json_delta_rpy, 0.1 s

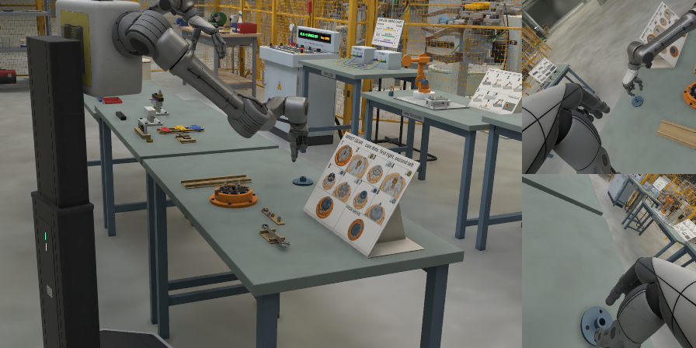R 736 -139 113, -2 1 -100, 77 64 -1, 22, tips 14 24 134, 16 77 136, 7 47 80, -11 43 71. L 568 211 467, 0 0 -100, -64 77 0, 104, tips 9 10 133, 25 -112 135, 6 -113 135, -11 -113 131. Base. Camera -840 -1970 743, 59 76 -28, 79 -61 2

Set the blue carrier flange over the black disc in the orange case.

{"right": {"position": {"x": 9.7, "y": -1.4, "z": -9.4}, "rotation": {"roll": -0.1, "pitch": 0.0, "yaw": -4.7}}}
